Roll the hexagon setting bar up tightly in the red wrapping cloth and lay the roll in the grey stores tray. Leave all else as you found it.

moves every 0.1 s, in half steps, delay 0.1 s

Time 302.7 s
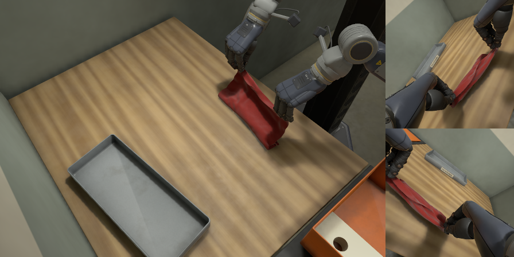C554 R531663422500600500420500440000t514542626i521551626m504550626r487547622l472549609e553670491 L557661377501600500598499518000t513452623i521448626m502449627r487453621l473451609e646649357

R461470477 L463468476e465466474
R459476474 L459476474e468468479
R456480473 L456482473
R456488473 L455492472
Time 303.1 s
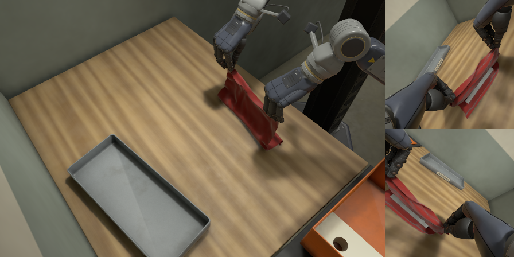C554 R522657416501600500420501440000t514542626i521551626m504550626r487547622l472549609e543664484 L548655372501600500598499518000t513452623i521448626m502449627r487453621l473451609e637641352

R457496475 L458498472
R473498485 L475500484
hold
L503498500
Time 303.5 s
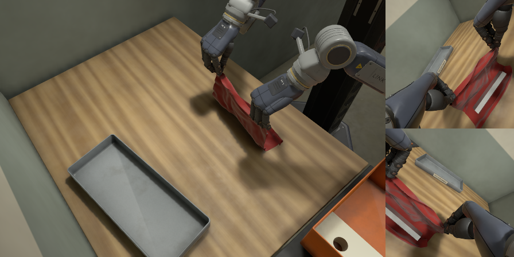C554 R515656411501600500420501440000t514542626i521551626m504550626r487547622l472549609e539660481 L540654367502600500598499518000t513452623i521448626m502449627r487453621l473451609e632638351

hold
hold
hold
hold
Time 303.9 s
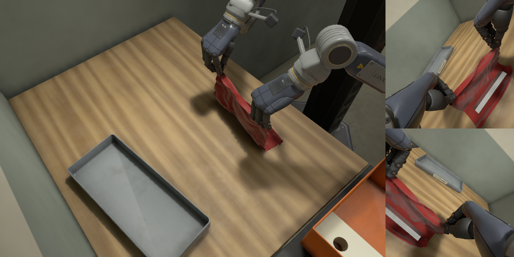C554 R515656412500600500420500440000t514542626i521551626m504550626r487547622l472549609e539660481 L540654367501600500598499518000t513452623i521448626m502449627r487453621l473451609e632639351

hold
R485504491 L485506491
R468510482 L468512479
R457516478 L458514472
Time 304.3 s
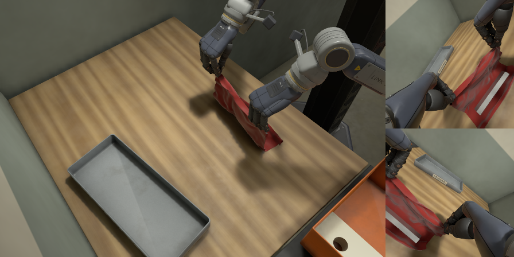C554 R513656410500600500420500440000t514542626i521551626m504550626r487547622l472549609e539660481 L538655365501600500598499518000t513452623i521448626m502449627r487453621l473451609e631638351

R454516477 L455516472e476490499
R457516478 L459520474e477490500
R460520478 L462522474e477496503
R463526478 L463528476e479500506
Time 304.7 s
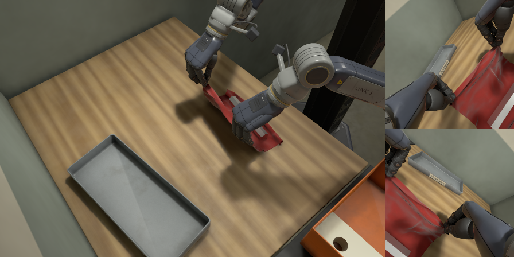C554 R502661404501600500420501440000t514542626i522551626m504550626r487547622l472549609e536658480 L528660358502600500598498518000t513452623i521448626m502449627r487453621l473451609e626636351

R465532482 L466534476
R466536483 L470540478
R470540485 L472542481
R474542487 L475542481
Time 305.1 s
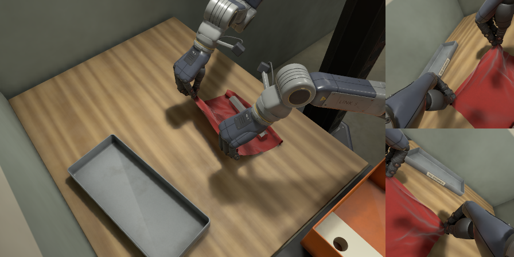C554 R494668400501600500420501440000t514542626i522551626m504550626r487547622l472549609e536657479 L520668353502600500598498518000t513452623i521448626m502449627r487453621l473451609e621637352

R479544489 L478544485
R483540491 L482542486
R485534494 L487534490
R492518499 L493518495
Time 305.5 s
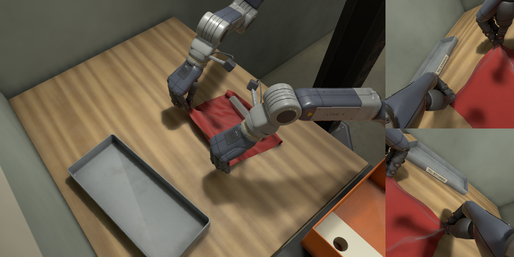C554 R490678397501600500420501440000t515542626i522551626m504550626r487547622l472549609e537658479 L515678350501600500598499518000t513452623i521448626m503450627r487453621l473451609e618639355

hold
hold
L503498500
R500500503 L502500499
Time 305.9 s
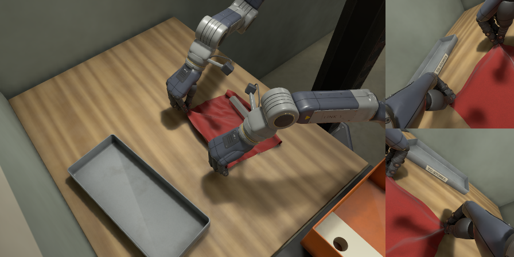C554 R489679397500600500420500440000t515542626i522551626m504550626r487547622l472549609e537659480 L515679349501600500598499518000t513452623i521448626m503450627r487453621l473451609e617640356

R496506498 L502506499
R493512498 L502510499
R497514500 L503512500
R501514502 L504512502
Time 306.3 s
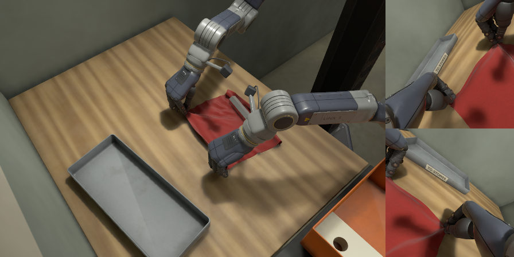C554 R488681396500600500420500440000t515542626i522551626m504550626r487547622l472549609e537659479 L514681349501600500598499518000t513452623i521448626m503450627r487453621l473451609e617640356

R502512503 L504510502
R504508505 L506508501
R504504505
hold
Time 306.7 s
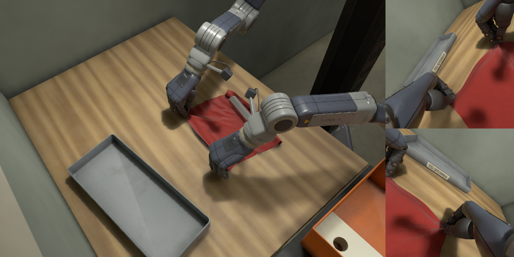C554 R488684396500600500420500440000t515542626i522551626m504550626r487547622l472549609e538660480 L515683349501600500598499518000t513452623i521449626m503450627r487453621l473451609e618641357

L501502502500500500500
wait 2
Rt505536482i497480490m501489494r500501500l500501500 L503500500t505472485i498519491m502510494r500499500l499499500
R498498501t503521491i499493497m501498497r500507500l499507501 Lt504487493i499508496m502502496r500493501l499495500
Rt501498498i499506500m501509499r500512501l499513501 L502500499t502509500i500494499m501489500r499484502l498486501
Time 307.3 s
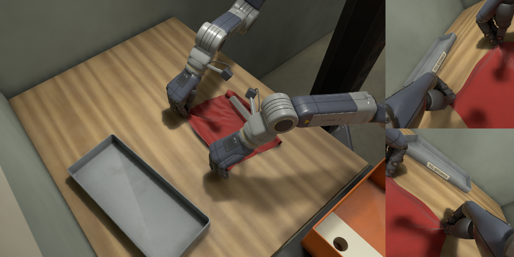C554 R488684396500600500420500440000t515542626i522551626m502550626r487548622l472549609e538660480 L515683349501600500598499518000t513452623i521448626m502450627r487453621l472451609e618642357

R498498501t500485499i499513500m501515499r500514500l500516500 L500500497t502514501i500488500m501491498r500483500l500484500e498492494
R498496501t500483499i499514500m501513499r500509500e491494502 L500496500t502519501i500488500m500490500l500489500
R498496501i500511499m500509500r500508499l501507499 Li500491500m500492500l501493499
Rt500495500i500504499m500503500 L501496502l501496500
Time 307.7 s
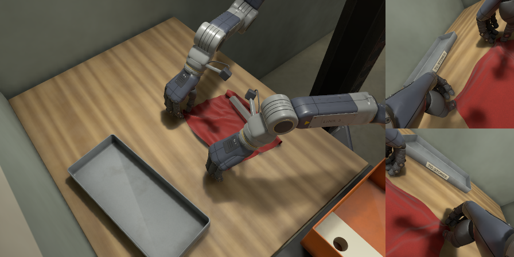C554 R488683396500600500420500440020t515530624i521565626m504564625r487562622l472565609e537659480 L515683348501600500598499518014t515467624i521437626m504440625r487435621l472436609e618641356

R500498503t500500501i500499499 L500498500
Rt500501500 L500496500
R498496501 L500494500
R497490505t500501500 L503490495
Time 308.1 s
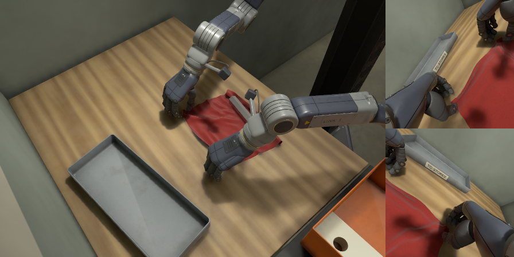C554 R487683396500600500420500440023t515528624i521565625m504566625r487566621l472567609e537659481 L515683348501600500598499518022t515472624i521435625m504435625r487435621l473432609e618640356

R493484511500498500500 L505484491
R493478511500496500500 L505478491
R493472508500494500500 L505474493
R498464507498494501500 L505466496
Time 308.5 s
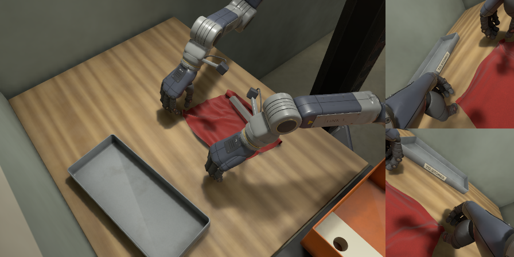C554 R486679398500600500421500439022t515528625i521565625m504566625r487566621l472567609e536658481 L515679346501600500598499518022t515472624i521435625m504435625r487435621l473432609e618639355

R506460508500494500500 L508460501
R518464514500494500500 L517464509
R532472518500492500500 L529472518
R546486523500490500500 L542484528
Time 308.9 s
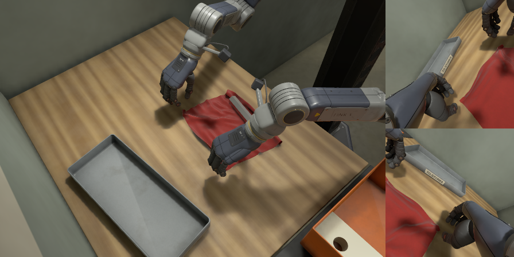C554 R488672400500600500424500435022t515528625i521565625m504566625r487566621l472567609e534657481 L518672347501600500598499518022t515472624i521435625m504435625r487435621l473432609e619637353

R555496528500490500500 L552494533
R559500530500490500500 L554500536e543520499
R559502530500490500500 L554502536
R559502530502490499500 L554502536
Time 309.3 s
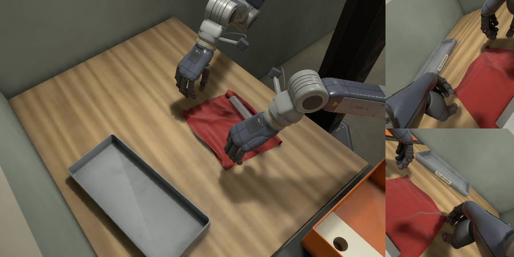C554 R500671406500600499429499429022t515528625i521565625m504566625r487566621l472567609e540662486 L529671354500600499598500518022t515472624i521435625m504435625r487435621l473432609e628641353

R561502529502490499500 L554502539
R559502530502492499500e529518523 L554502536
R559500530500492500500 L554502536
R559500530500490500500 L554502536e538518513
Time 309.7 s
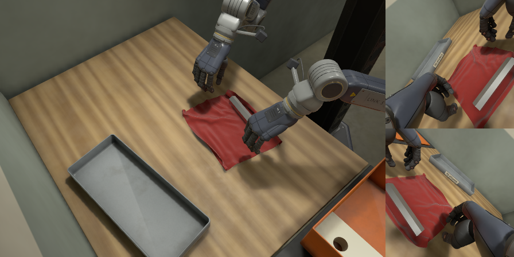C554 R513671412500600500434500424022t515528625i521565625m504566625r487566621l472567609e547667491 L541671362500600499598500519022t515472624i521435625m504435625r487435621l473432609e638647356

R559502530502490499500 L553502535e538516513
R554502526502492499500 L549500533
R546502523500492500500 L541500529
R534500517500494500500 L530500522
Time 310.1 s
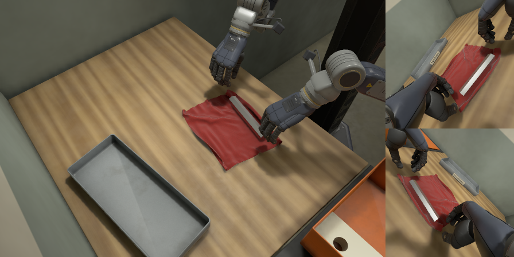C554 R525672418500600500440500420022t515528625i521565625m504566625r487566621l472567609e556671495 L552672369500600500598500518022t515472624i521435625m504435625r487435621l473432609e647652360

R523500513 L521500517
R512500506502498499500 L512500509
R505500503
hold
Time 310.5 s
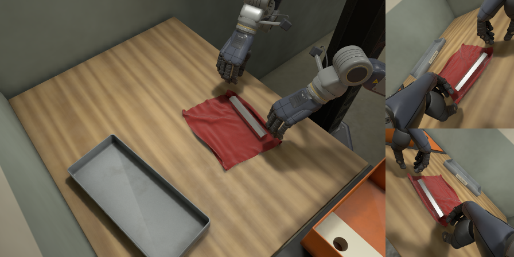C554 R529672420500600500442500419022t515528625i521565625m504566625r487566621l472567609e560673497 L556672372501600500598499518022t515472624i521435625m504435625r487435621l473432609e650654362

hold
R498514494500504500500 L497514500500504500500
R493528488500508500500 L495530497500508500500
R494534487498508501500 L493534495500508500500
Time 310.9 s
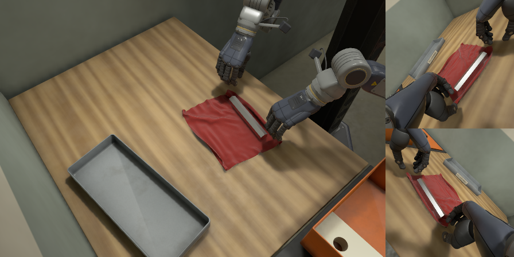C554 R529674419500600501440501420022t515528625i521565625m504566625r487566621l472567609e561673497 L555674371501600500599499516022t515472624i521435625m504435625r487435621l473432609e651654362

R496532488498506501500 L495534497500508500500
R498532494500504500500 L500532500
R499530498 L501528502e510506510
R500524503 L501522502
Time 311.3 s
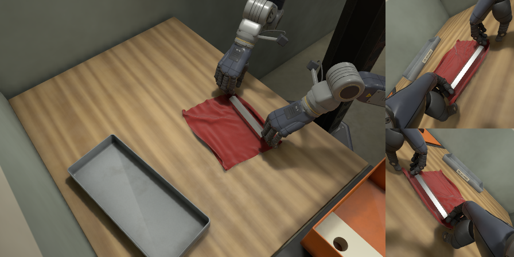C554 R528682417500600501437501422022t515528625i521565625m504566625r487566621l472567609e565674498 L555682371501600500599499512022t515472624i521435625m504435625r487435621l473432609e653657365

R500514503 L501514502
R503510500i500501501 L501510504
R503504500500500500500
R503502500i501502501 L499502506i500498501
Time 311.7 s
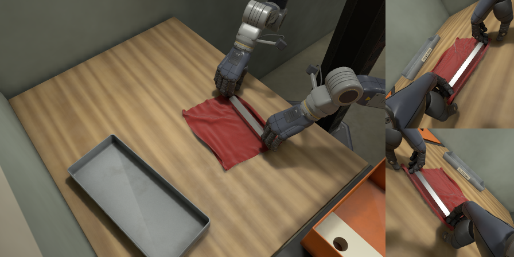C554 R528685417500600500437500423022t515528625i520564625m504566625r487566621l472567609e569674499 L555684370501600500599499512021t515472624i521436625m504435625r487435621l473432609e654657367

Li500497501
Ri501502501
Ri501503500 Li501497501
R503500500t500506500i500495500m500496501r500495500l500496500 Lt500497501i501504500m500505500r500505500l500505500
Ri500494500 L501500504i501505500
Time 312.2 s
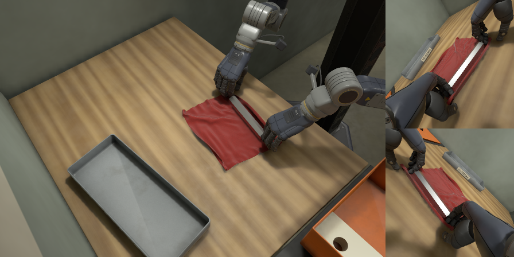C554 R528685417500600500436500423022t515528625i521564626m504566625r487566621l472567609e569674499 L555685370501600500599499512022t515472624i520436626m504435625r487435621l473432609e654658367

R501502502t500506500m500495500r500495500l500496500 Lt500496501i500506500m500505500r500505500l500505500
Rt500505500i500493500m500494500r500495500l500496500 L502500503t500495500i500505500m500505500r500505500l500505500
R501500504t500505500i500493500m500495500r500495500l500496500 Lt499494500i500506500m500505500r500505500l500505500
Rt500505500i500493500m500495500r500495500l500496500 Lt499494500i500506500m500505500r500505500l500506500
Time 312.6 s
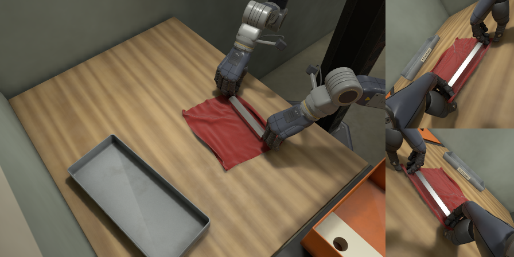C554 R528685417500600500437500422007t515536625i521557626m504559625r487559622l472562609e569674499 L555685370501600500599499512010t516467625i521442626m504441626r487441622l472439609e654658367

Rt500505500i500492499m500495500r500495500l500496500 Lt500494500i500506500m500506500r500505500l500506500
Rt500506500i500492498m500495500r500495500l500496500 Lt500494500i500507499m500506500r500505500l500506500
Rt500507500m500495500r500495500l500496500 L503502500t500493499i500508498m500506499r500505500l500506500
Ri500497499m500495500r500495500l500496500 Lt500492499m500506499r500505500l500506500
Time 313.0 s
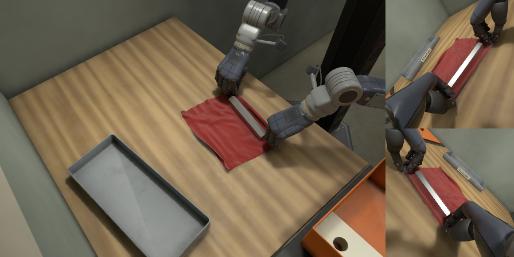C554 R528685417500600500437500422000t515540626i521552626m504553625r487553622l472557609e569674499 L555685370501600500599499512000t515462626i521447626m504448626r487448622l472446610e654657367

Rt500503499m500495500r500495500l500496500 Lt500491497m501502499r500505500
Rt500511497i499492497m500497499l500494500 Lt502479492i498513495m501506497
R500504503t502524491i498485494m501494497 Lt503467484i497520491m501509495
Rt504537484i497480491m501492495l501497500 Lt504463481i497523490m501511495
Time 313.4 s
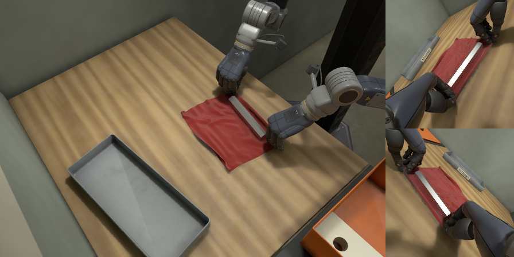C554 R528685417500600500437500422000t515540626i522551626m504549625r487547622l472551609e569674499 L555685370501600500599499512000t515460625i521447626m504449626r487453622l472451610e654658367

Rt505541480i497478489m501491495
Ri497481491 L500502500
Rt506532483
hold
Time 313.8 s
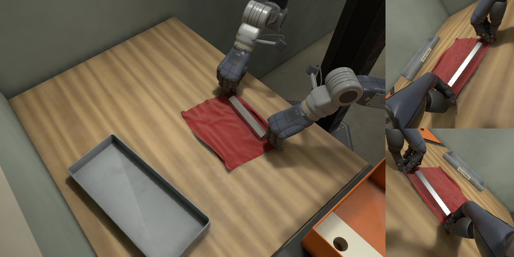C554 R528685417500600500437500422000t513550624i522548625m503547624r487547622l473549609e569674499 L555685370501600500599499512000t516460625i522448626m505450626r487453622l472452610e654657367

hold
R498496501 L502496499
R498490501 L500490497
R496482501 L498484497
R494478499 L494480499
